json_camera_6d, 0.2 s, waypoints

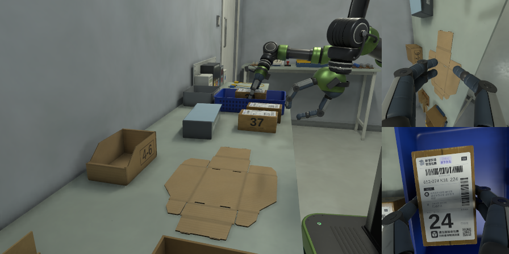R 303 -160 1468, -32 87 38, 29 -29 91, 83, tips 0 -49 145, 12 52 147, -12 52 146. L 301 -51 838, -68 63 38, 70 72 5, 29, tips 0 23 145, 12 -23 147, -12 -23 146. Base. Camera 374, -1 -95 -30
{"right": {"position": [0.303, -0.160, 1.468], "rotation": [-0.902, -0.402, 0.157, 0.289, -0.292, 0.912], "gripper": 0.083, "thumb": [0.000, -0.049, 0.145], "index": [0.012, 0.052, 0.147], "middle": [-0.012, 0.052, 0.146]}, "left": {"position": [0.301, -0.051, 0.838], "rotation": [0.244, -0.296, 0.924, 0.696, 0.717, 0.046], "gripper": 0.029, "thumb": [0.000, 0.023, 0.145], "index": [0.012, -0.023, 0.147], "middle": [-0.012, -0.023, 0.146]}, "base": [0.000, 0.000, 0.000]}

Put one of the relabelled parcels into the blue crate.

{"right": {"position": [0.304, -0.137, 1.475], "rotation": [-0.902, -0.403, 0.156, 0.289, -0.293, 0.911], "gripper": 0.069, "thumb": [0.000, -0.037, 0.145], "index": [0.012, 0.042, 0.147], "middle": [-0.012, 0.042, 0.147]}, "left": {"position": [0.301, -0.051, 0.838], "rotation": [0.244, -0.296, 0.924, 0.696, 0.717, 0.046], "gripper": 0.029, "thumb": [0.000, 0.024, 0.145], "index": [0.012, -0.023, 0.147], "middle": [-0.012, -0.022, 0.146]}, "base": [0.000, 0.000, 0.000]}
